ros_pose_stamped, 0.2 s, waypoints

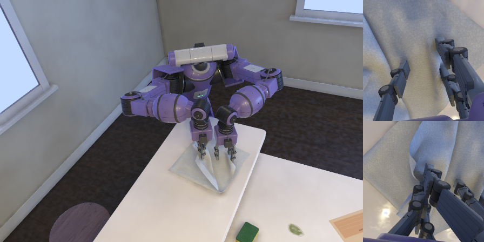R 571 -189 75, -1 -5 -100, 20 98 -5, 0. L 595 -85 25, -1 -5 -100, 21 98 -5, 52. Camera 1471 -482 1111, -73 18 -66, 32 94 -10
right_pose: {position: {x: 0.5711, y: -0.1887, z: 0.0748}, orientation: {x: -0.103, y: -0.994, z: 0.026, w: 0.001}}
right_gripper: {position: 0.0000}
left_pose: {position: {x: 0.5949, y: -0.0848, z: 0.0249}, orientation: {x: -0.104, y: -0.994, z: 0.026, w: 0.000}}
left_gripper: {position: 0.0517}

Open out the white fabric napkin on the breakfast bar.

right_pose: {position: {x: 0.5710, y: -0.1889, z: 0.0748}, orientation: {x: -0.103, y: -0.994, z: 0.027, w: 0.001}}
left_pose: {position: {x: 0.5943, y: -0.0908, z: 0.0249}, orientation: {x: -0.104, y: -0.994, z: 0.027, w: -0.002}}
